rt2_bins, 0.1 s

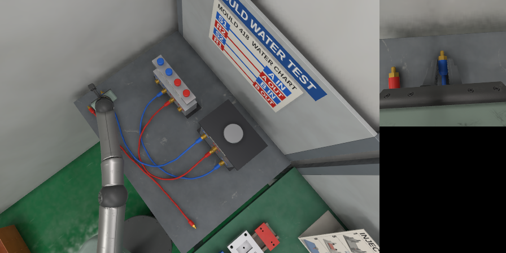R 671 561 17, 26 56 -79, 94 -33 7, 16. Camera 579 -2 1137, 17 10 -98, 55 -84 1

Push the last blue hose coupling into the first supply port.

0 128 128 130 129 129 125 254
